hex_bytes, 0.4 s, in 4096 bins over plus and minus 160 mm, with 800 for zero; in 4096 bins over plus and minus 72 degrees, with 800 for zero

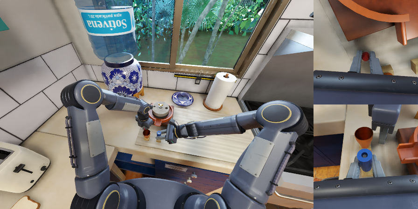R 11 621 349, -80 57 16, 20 0 98, 24. L -82 670 431, 0 100 0, 82 0 -58, 17. Base. Camera 694, 0 71 71, 100 0 0

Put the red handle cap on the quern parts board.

800800800800800800FF27FE80380B800800800B64800800800
